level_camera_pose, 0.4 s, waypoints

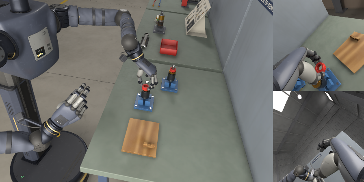R -159 492 608, 40 -30 87, 55 -67 -49, 62, tips 15 8 124, 23 85 125, 6 85 125, -10 40 66, -22 39 59. L 96 625 837, 1 100 0, -92 1 39, 26, tips 14 -25 124, 24 -66 125, 6 -67 126, -10 -43 56, -22 -42 51. Base. Camera 797, 5 62 78, 100 -8 0
R460623402540470587555433451062t500500500i500500500m500500500r500500500l500500500 L524656459501600500408501539026t500500500i500500500m500500500r500500500l500500500 B500500500

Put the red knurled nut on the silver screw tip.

Rm500501500 L527657473501600500400501509011t503475492i498512496m500514495
